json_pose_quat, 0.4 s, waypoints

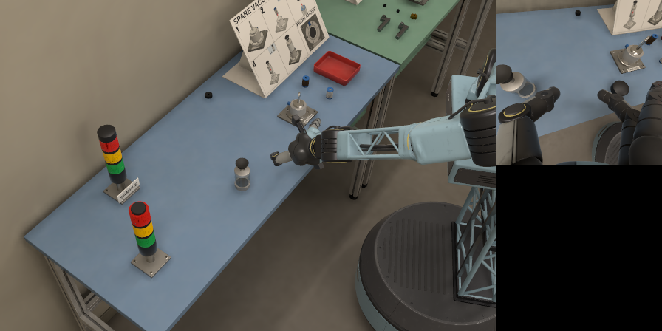R 614 107 104, 50 -50 -70, -69 -73 3, 69, tips 0 -48 176, 30 123 158, 0 45 178, -30 125 157. Camera 500 1295 1441, 13 -63 -77, -98 -19 0
{"arm": {"position": [0.614, 0.107, 0.104], "rotation": [0.156, 0.860, -0.336, 0.351], "gripper": 0.069, "thumb": [0.000, -0.048, 0.176], "index": [0.030, 0.123, 0.158], "middle": [0.000, 0.045, 0.178], "ring": [-0.030, 0.125, 0.157]}}

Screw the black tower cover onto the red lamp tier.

{"arm": {"position": [0.558, -0.017, 0.057], "rotation": [0.161, 0.859, -0.342, 0.346], "gripper": 0.070, "thumb": [0.000, -0.046, 0.176], "index": [0.030, 0.125, 0.157], "middle": [0.000, 0.043, 0.178]}}
